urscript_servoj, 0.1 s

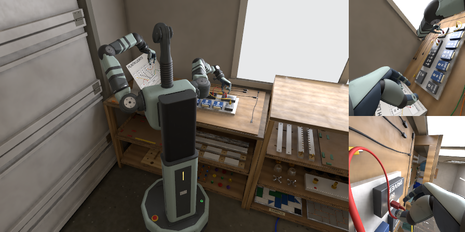R joints 100 20 -37 58 37 -76 33, 334 -572 97, -59 35 -73, -49 -87 -2, 14, tips 13 20 104, 13 57 105, 5 37 62, -8 34 56. L joints 142 15 67 87 42 -35 -52, 484 -39 378, -1 0 -100, -54 84 1, 13, tips 13 -21 104, 13 -57 105, 5 -37 62, -9 -34 55. Torso joints 713. Base. Camera -982 333 996, 77 -27 -58, -35 -93 -3
servoj([1.7463, 0.3436, -0.6384, 1.0112, 0.6504, -1.3337, 0.5790]) # right
rq_move(211) # right
set_thumb([0.013, 0.020, 0.104]) # right
set_index([0.013, 0.057, 0.105]) # right
set_middle([0.005, 0.037, 0.062]) # right
set_ring([-0.008, 0.034, 0.056]) # right
servoj([2.4800, 0.2673, 1.1768, 1.5254, 0.7345, -0.6167, -0.9088]) # left
rq_move(214) # left
set_thumb([0.013, -0.021, 0.104]) # left
set_index([0.013, -0.057, 0.105]) # left
set_middle([0.005, -0.037, 0.062]) # left
set_ring([-0.009, -0.034, 0.055]) # left
set_torso([0.713])
set_base([0.000, 0.000, 0.0000])

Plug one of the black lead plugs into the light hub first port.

servoj([1.7240, 0.3483, -0.6924, 0.9312, 0.6210, -1.4074, 0.5625]) # right
rq_move(216) # right
set_thumb([0.013, 0.021, 0.104]) # right
set_index([0.013, 0.056, 0.105]) # right
set_ring([-0.008, 0.034, 0.055]) # right
rq_move(213) # left
set_thumb([0.013, -0.021, 0.105]) # left
set_index([0.013, -0.058, 0.105]) # left
set_base([0.000, 0.000, 0.0004])
